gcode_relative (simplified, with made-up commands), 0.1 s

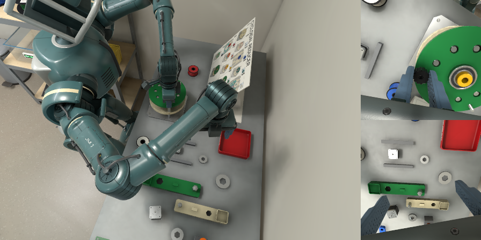R 464 -322 263, -1 0 -100, 100 -2 -1, 110. L 350 -93 132, 0 0 -100, 4 100 0, 23. Base. Camera 330 -622 883, 7 50 -86, 100 -8 3

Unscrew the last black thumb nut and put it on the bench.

T2 G91 G1 X-0.1 Y0.0 Z0.0 A0.0 B-0.4 C11.5 S18.7
